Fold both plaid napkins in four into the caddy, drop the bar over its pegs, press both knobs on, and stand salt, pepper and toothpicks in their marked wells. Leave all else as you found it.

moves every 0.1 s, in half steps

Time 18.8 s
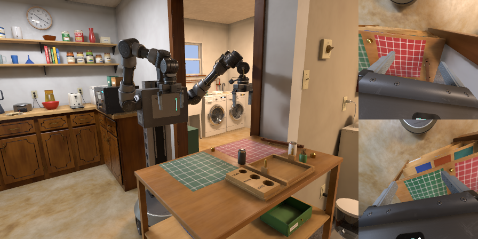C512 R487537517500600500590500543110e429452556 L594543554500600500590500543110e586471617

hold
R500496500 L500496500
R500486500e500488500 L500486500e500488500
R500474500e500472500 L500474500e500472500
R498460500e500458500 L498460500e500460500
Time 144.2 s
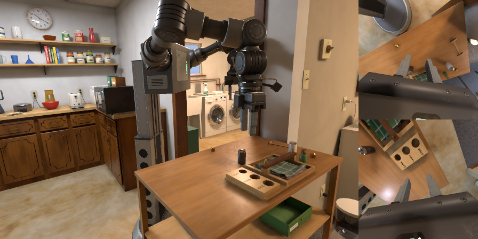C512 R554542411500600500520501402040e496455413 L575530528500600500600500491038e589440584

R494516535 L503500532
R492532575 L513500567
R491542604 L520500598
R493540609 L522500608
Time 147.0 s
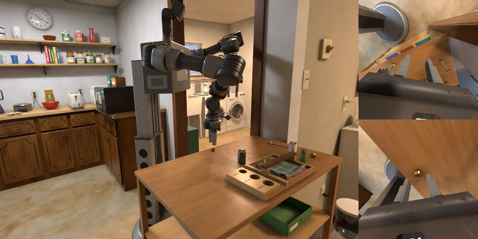C512 R542587513500600500520500402040e551491459 L581530566500600500600500491038e599439620

L500500504
hold
hold
hold
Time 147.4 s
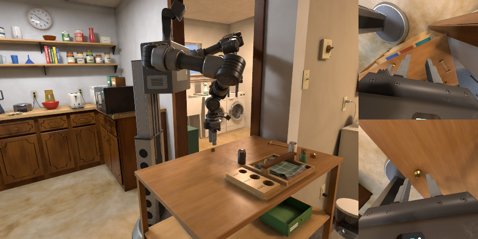C512 R541587513500600500520500402040e551491459 L582530566500600500600500491038e599439620

R502520500e501508506
R502540500498500500500e499526508
R502552500
R500546502
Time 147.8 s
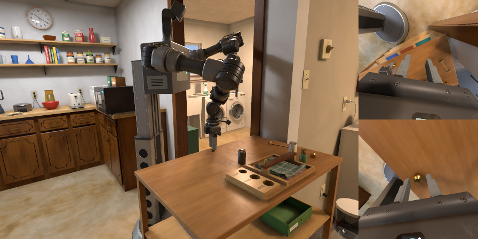C512 R542595513500600499520499402040e551496460 L582530566500600500600500491038e599439620

R500528500 L500500500
hold
R500500500
R500500502500500500460
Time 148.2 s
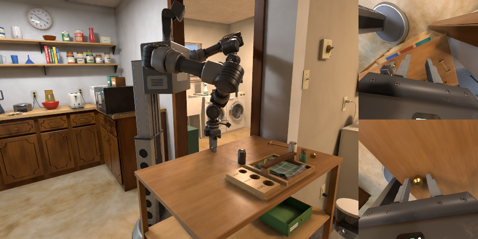C512 R542597513500600499520499402040e550498460 L582530566500600500600500491038e599439620

hold
hold
hold
hold
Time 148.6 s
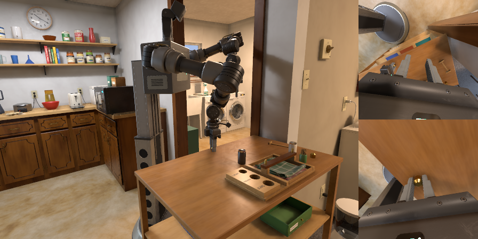C512 R542597513500600499520499402021e550499460 L582530566500600500600500491038e599439620

hold
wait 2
R503474492
R510448477
R525436447
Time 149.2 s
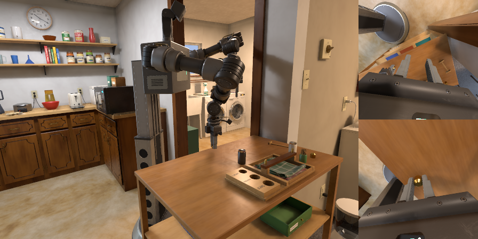C512 R543591510500600500520499402021e550494458 L582530566500600500600500491038e599439620

R538442420
R546450405
R548452400
R548454398e448440431
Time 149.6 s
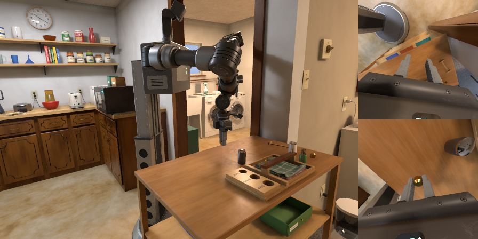C512 R553580491500600500520500402021e542482443 L582530566500600500600500491038e599439620

R548456398e450444441
R550464398e450458449
R551472394e455466454
R551482392
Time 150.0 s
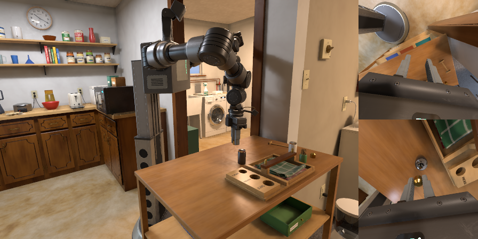C512 R563574471500600500520500402021e532473431 L582530566500600500600500491038e599439620

R551488392
R553488392
R551490392
R551490392
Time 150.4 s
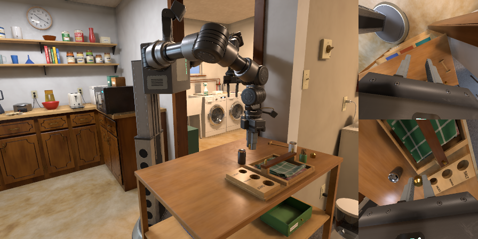C512 R573572449499600500520500402021e527470427 L582530566500600500600500491038e599439620

R549494396
R540510421
R527526449
R510526477
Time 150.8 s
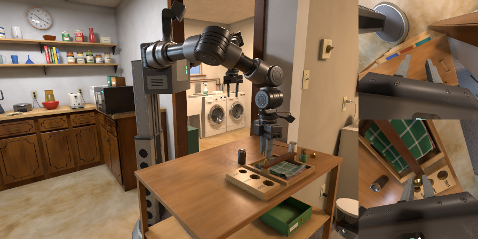C512 R581575435499600500520500402021e529472429 L582530566500600500600500491038e599439620

hold
R500500500
hold
hold
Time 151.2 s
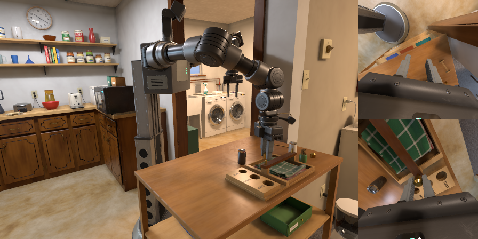C512 R581575434500600499520499402021e529473429 L582530566500600500600500491038e599439620

hold
R500502502
R500506502
R500512502
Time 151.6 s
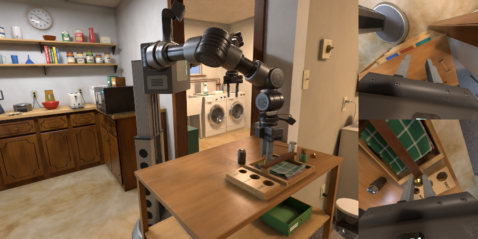C512 R581576434500600499520500402021e529473429 L582530566500600500600500491038e599439620

R500520500
R500524500
R500524502
R502520502
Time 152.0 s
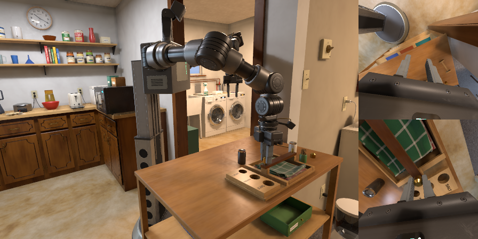C512 R580580434500600499520499402021e530476430 L582530566500600500600500491038e599439620

R500520502
R502522502
hold
hold
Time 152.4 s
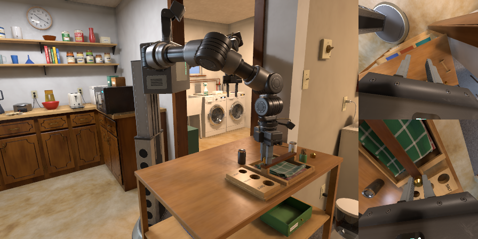C512 R581580434500600499520499402021e530477430 L581530567500600500600500491038e599439620

hold
hold
R500506502
R500496502
R500494502
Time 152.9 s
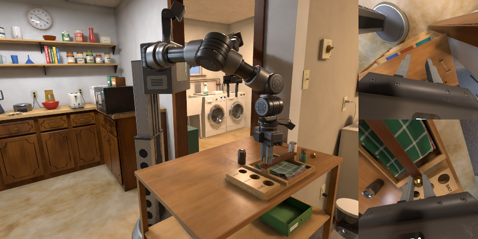C512 R581580434500600499520499402021e530476430 L581530566500600500600500491038e599439620

hold
hold
R500494502500500500517
hold
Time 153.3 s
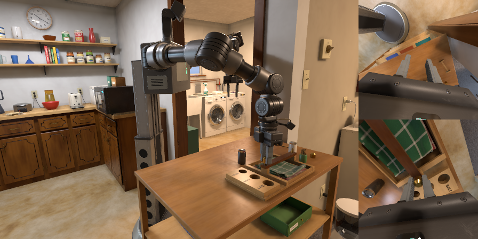C512 R581580434499600499520499402021e530476430 L582530566500600500600500491038e599439620

hold
hold
R498496500 L497502494
R498470500 L492510467
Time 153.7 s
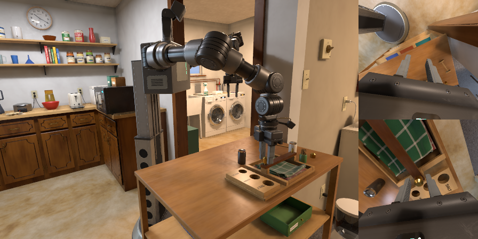C512 R581579435500600499520499402038e530476430 L582530566500600500600500491038e599439620

R498440502e491454491 L487518435
R493426509502500500500 L482524407
R488434515502500500500 L479526396
R487460511 L477528394e477522394
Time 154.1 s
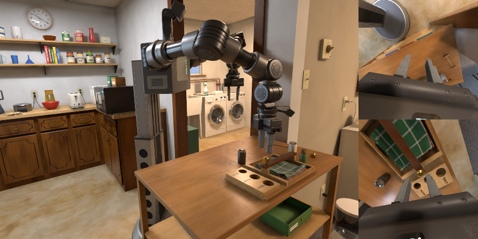C512 R579567436500600500520500402038e527467427 L579535550500600501600501491038e598443603

R495482507 L477528394e469520395
L480528402
L483524417
L491512451
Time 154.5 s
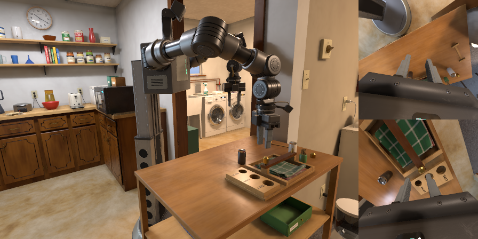C512 R579565437500600500520500402038e526465427 L575540530500600501600500491038e592448584

L496504480
hold
hold
hold
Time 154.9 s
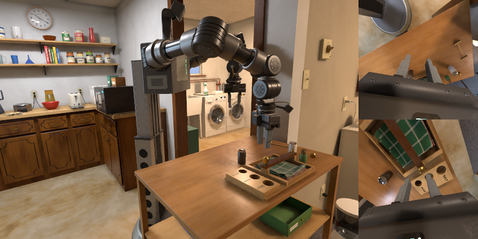C512 R579564437500600500520500402038e526465427 L574541528500600500600500491038e591448582

hold
hold
R498500498 L500500498
hold
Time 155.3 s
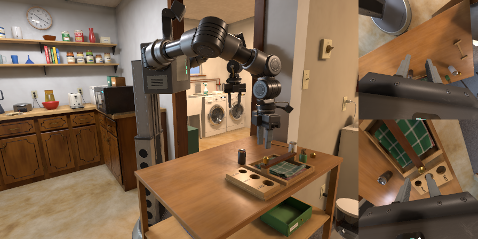C512 R579565437500600500520500402038e526465427 L574541528500600500600500491038e591448582

hold
hold
hold
B500500498
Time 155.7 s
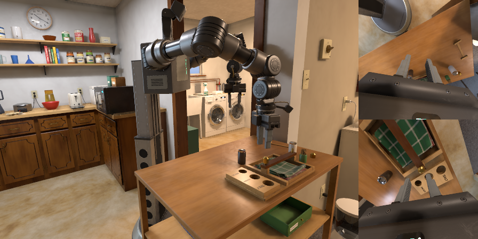C512 R579565437500600500520500402038e526465427 L574541528500600500600500491038e591448582

R500500500 B500500493
B499500486
B499500478
R496500498 L498498496 B499500470
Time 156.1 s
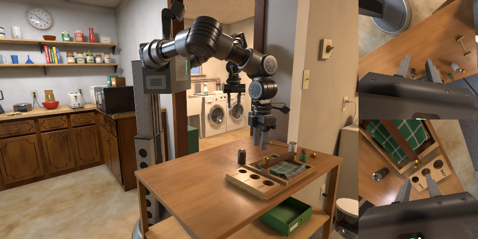C512 R572565432500600500516500401038e521465425 L572541523500600500599500486038e591448578

B499500462
B498500456
R498500498 B497500451
L498500500 B497500444
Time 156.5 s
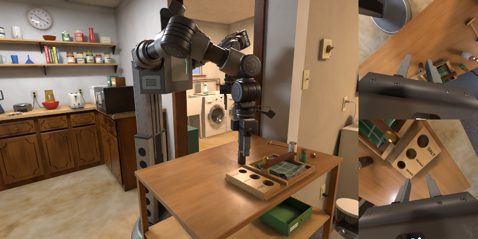C512 R551565420500600500502500400038e501465420 L564541510500600500596500473038e590448563

B497500439
B497500433
R498500498 B497500429
B497500424
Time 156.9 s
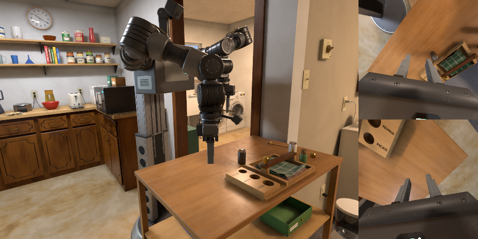C512 R518565408500600500482500402038e470465418 L549541493500600500589500454038e585448541

B497500421
R498498502 B496500418
B496500417
B496500415
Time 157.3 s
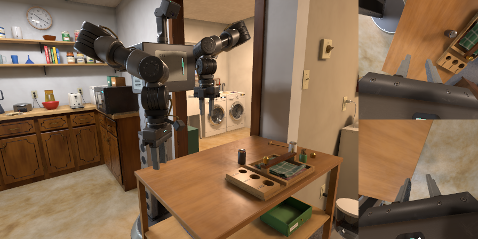C512 R476565402500600500459500409038e432465424 L526541478500600500575500434038e573448515

B496500415
B496500414
B497500415
B497500417
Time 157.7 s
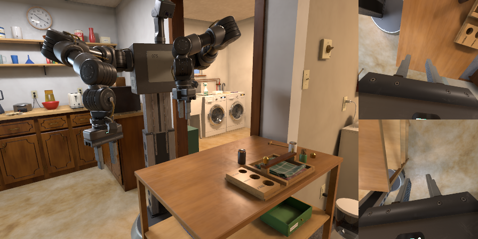C512 R438565406500600500440500420038e396465439 L504541469500600500559500419038e555448492

B496500417
B496500420
B496500425
B497500429
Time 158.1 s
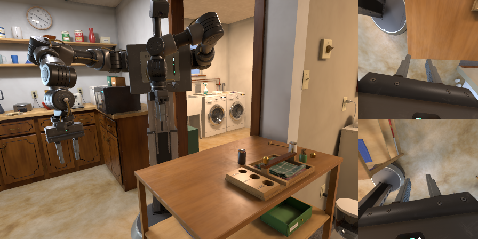C512 R395565422500600500421500439038e366465462 L475541465500600500535500406038e533448476

B497500432
B497500439
R502500500 B497500445
B498500449
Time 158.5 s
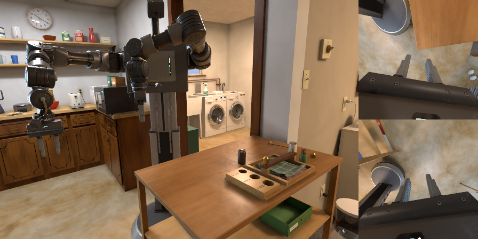C512 R369565439500600500411500454038e347465484 L455541467500600500518500402038e514448467

B498500455
R502500498 B498500463
L502500500 B498500471
L504500500 B499500478
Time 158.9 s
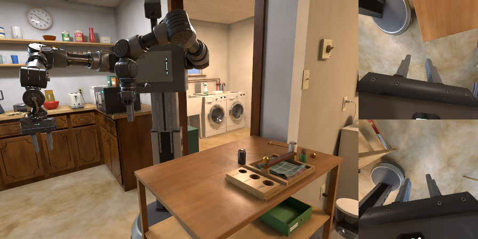C512 R356565449500600500407500463038e337466499 L444541470500600500508500400038e501448463

R504498500 B499500485
R504498498 L504500500
hold
R502500500
